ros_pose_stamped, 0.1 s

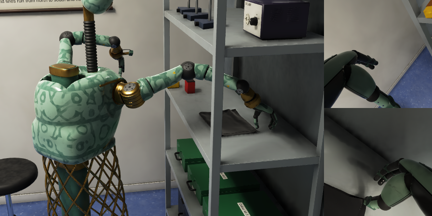R 412 -573 29, 10 5 -99, 57 -82 2, 36, tips 13 15 104, 18 64 105, 3 64 105. L 459 210 117, 0 0 -100, -82 -57 0, 81, tips 13 10 103, 18 -89 104, 3 -89 105. Camera -1054 -1148 665, 76 55 -34, 59 -81 -1
right_pose: {position: {x: 0.4117, y: -0.5733, z: 0.0286}, orientation: {x: -0.954, y: -0.296, z: -0.055, w: 0.007}}
right_gripper: {position: 0.0365}
right_thumb: {thumb_x: 0.0127, thumb_y: 0.0149, thumb_z: 0.1044}
right_index: {index_x: 0.0177, index_y: 0.0640, index_z: 0.1050}
right_middle: {middle_x: 0.0034, middle_y: 0.0639, middle_z: 0.1052}
left_pose: {position: {x: 0.4588, y: 0.2099, z: 0.1173}, orientation: {x: -0.886, y: 0.463, z: -0.001, w: 0.001}}
left_gripper: {position: 0.0806}
left_thumb: {thumb_x: 0.0127, thumb_y: 0.0103, thumb_z: 0.1033}
left_index: {index_x: 0.0178, index_y: -0.0890, index_z: 0.1043}
left_middle: {middle_x: 0.0035, middle_y: -0.0895, middle_z: 0.1053}

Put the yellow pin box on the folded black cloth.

right_pose: {position: {x: 0.3951, y: -0.5680, z: 0.0436}, orientation: {x: -0.950, y: -0.308, z: -0.052, w: 0.010}}
right_gripper: {position: 0.0367}
right_thumb: {thumb_x: 0.0123, thumb_y: 0.0146, thumb_z: 0.1044}
right_middle: {middle_x: 0.0034, middle_y: 0.0640, middle_z: 0.1051}
left_pose: {position: {x: 0.4585, y: 0.2100, z: 0.1174}, orientation: {x: -0.886, y: 0.463, z: -0.002, w: 0.001}}
